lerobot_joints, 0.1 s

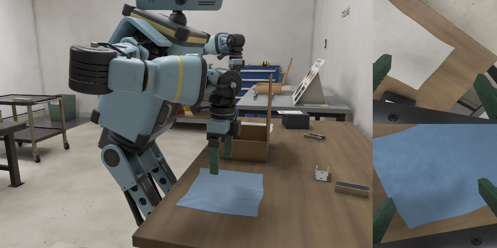R joints 75 85 -62 127 84 -82 47, 350 -393 97, -2 5 -100, 11 99 4, 110. L joints 110 107 -73 140 -79 98 -125, 255 432 224, 0 0 -100, -36 93 0, 110. Torso joints 435. Base. Camera 497 -1150 378, -30 93 -23, 95 30 -1
{"right_j1.pos": 74.6, "right_j2.pos": 85.1, "right_j3.pos": -62.3, "right_j4.pos": 126.5, "right_j5.pos": 83.8, "right_j6.pos": -82.3, "right_j7.pos": 46.9, "right_grip.pos": 100, "left_j1.pos": 110.1, "left_j2.pos": 106.6, "left_j3.pos": -73.0, "left_j4.pos": 140.1, "left_j5.pos": -78.8, "left_j6.pos": 98.0, "left_j7.pos": -124.5, "left_grip.pos": 100, "t1.pos": 435.3, "forward.pos": 0.0, "left.pos": 0.0, "turn_left.pos": 0.0}

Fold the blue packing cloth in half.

{"right_j1.pos": 82.3, "right_j2.pos": 83.2, "right_j3.pos": -70.9, "right_j4.pos": 127.9, "right_j5.pos": 82.1, "right_j6.pos": -82.0, "right_j7.pos": 48.5, "right_grip.pos": 100, "left_j1.pos": 110.2, "left_j2.pos": 106.6, "left_j3.pos": -72.9, "left_j4.pos": 140.1, "left_j5.pos": -78.7, "left_j6.pos": 98.0, "left_j7.pos": -124.5, "left_grip.pos": 100, "t1.pos": 435.0, "forward.pos": 0.0, "left.pos": 0.0, "turn_left.pos": 0.0}
